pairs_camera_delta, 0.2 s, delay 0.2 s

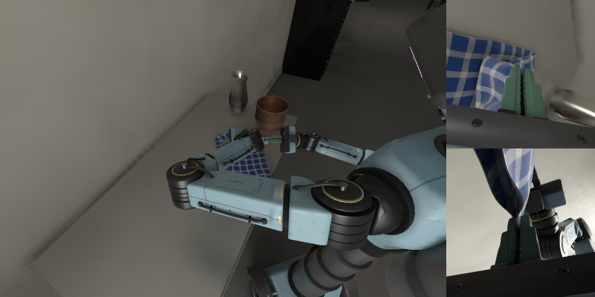R 187 -43 847, -98 -6 -21, -3 99 -12, 3. L 17 -25 886, -42 0 91, -9 -100 -4, 3. Camera 743, -1 -68 -73

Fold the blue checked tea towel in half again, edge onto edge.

R: position x=+2 y=+17 z=-2 rotation rx=+1.9 ry=-0.5 rz=-0.8 grip=-3 | L: position x=+1 y=+14 z=+1 rotation rx=+0.0 ry=+0.0 rz=-0.1 grip=-3
